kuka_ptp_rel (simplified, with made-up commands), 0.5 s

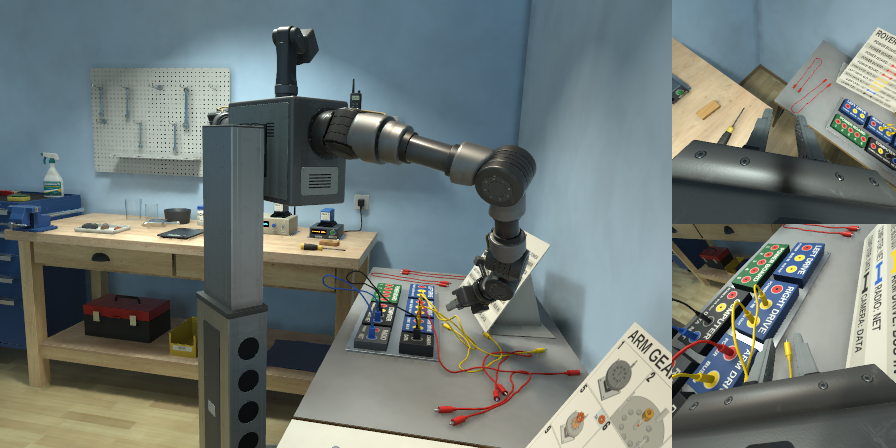R joints 66 70 -126 93 1 34 -139, 389 -369 77, 19 79 -58, 97 -23 0, 26. L joints 124 81 -105 137 -61 -7 -57, 474 365 426, 64 -29 -71, -42 -91 0, 32. Torso joints 875. Base. Camera -670 -1163 513, 61 78 -16, 79 -61 3

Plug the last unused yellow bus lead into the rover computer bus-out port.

R: PTP_REL {A1 -0.70, A2 -0.56, A3 0.10, A4 -0.96, A5 0.60, A6 0.65, A7 -0.05}
L: PTP_REL {A1 -0.03, A2 -0.11, A3 -0.02, A4 -0.07, A5 0.02, A6 -0.02, A7 0.03}
